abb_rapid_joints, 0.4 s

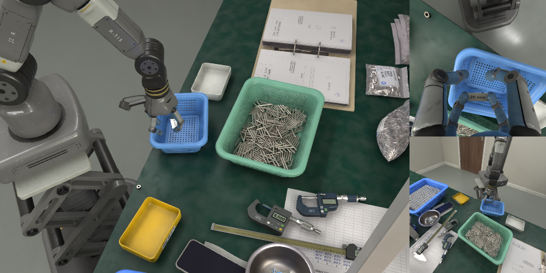R joints 25 28 121 -1 31 -57, 316 -139 100, 0 -1 -100, 84 54 0, 46, tips 0 -28 121, 25 0 121, 0 32 123, -31 0 123. Torso joints 205. Camera 149 -791 863, 24 58 -78, 88 -47 -7
MoveAbsJ [25.0,27.5,121.4,-0.8,30.6,-57.3], vmax, fine, tool0;
g_MoveTo 45.9;
Set_thumb [0.0,-27.6,121.4];
Set_index [25.2,0.0,121.3];
Set_middle [0.0,31.7,122.6];
Set_ring [-30.8,0.0,122.6];
Set_torso [205.0];

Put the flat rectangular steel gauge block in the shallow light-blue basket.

MoveAbsJ [21.3,30.1,116.2,-0.1,33.1,-42.5], vmax, fine, tool0;
g_MoveTo 30.6;
Set_thumb [0.0,-27.7,121.7];
Set_index [25.3,0.0,121.1];
Set_middle [0.0,25.3,121.1];
Set_ring [-24.4,0.0,121.2];
